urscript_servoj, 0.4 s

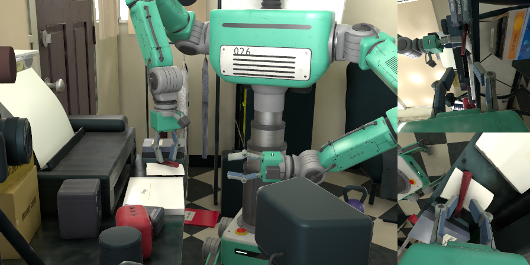R joints 126 9 26 108 -53 -33 6, 464 -179 43, 0 0 -100, 77 -64 0, 25. L joints 71 36 59 108 -94 36 -108, 430 4 30, 34 -94 0, -9 -3 -100, 40. Torso joints 229. Base. Camera 1575 359 448, -90 -36 -26, -37 93 1
servoj([2.1936, 0.1572, 0.4474, 1.8919, -0.9248, -0.5727, 0.1101]) # right
rq_move(199) # right
servoj([1.2408, 0.6198, 1.0248, 1.8776, -1.6471, 0.6266, -1.8885]) # left
rq_move(166) # left
set_torso([0.229])
set_base([0.000, 0.000, 0.0000])

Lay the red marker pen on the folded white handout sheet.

servoj([2.3094, 0.1821, 0.5166, 1.9300, -0.8498, -0.6763, 0.0893]) # right
set_base([0.000, 0.000, 0.0003])
